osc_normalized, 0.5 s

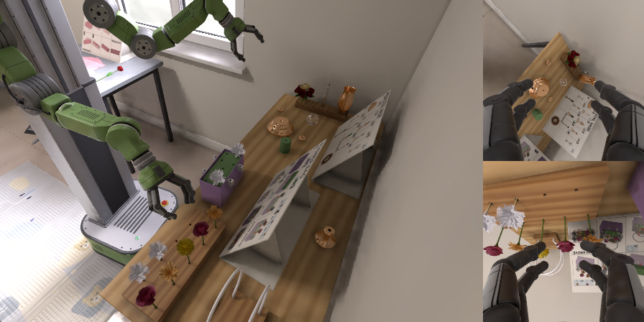R 589 -220 919, 68 -19 -70, 27 96 0, 52, tips 18 -34 146, 18 34 146, -18 34 146, -18 -34 146. L 511 538 1095, 53 41 -74, 58 46 67, 95, tips 18 56 147, 18 -55 147, -18 -55 147, -18 55 147. Base. Camera 909 -557 1535, -26 66 -70, 92 38 2

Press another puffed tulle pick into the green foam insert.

[-0.144, -0.551, -0.130, -0.002, -0.022, -0.406, 0.16, 0.000, 0.000, 0.000, 0.000, 0.000, 0.000, 0.000, 0.000, 0.000, 0.000, 0.000, 0.000, 0.000, 0.000, 0.000, 0.000, 0.000, 0.000, -0.51, 0.000, 0.000, 0.000, 0.000, 0.000, 0.000, 0.000, 0.000, 0.000, 0.000, 0.000, 0.000, 0.000, 0.000, 0.000]
